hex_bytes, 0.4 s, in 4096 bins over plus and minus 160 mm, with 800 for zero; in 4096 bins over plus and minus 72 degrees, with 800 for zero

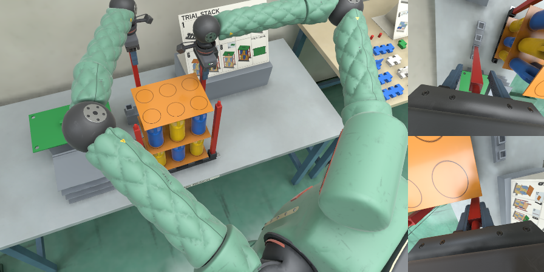R 36 889 831, 0 100 0, -36 0 93, 20. L -235 876 901, 0 100 0, 36 0 -93, 60. Base. Camera 1997, 4 85 53, 100 -4 0

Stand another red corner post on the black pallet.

8117F47FE800800800FFF7EA8137FD800800800756800800801
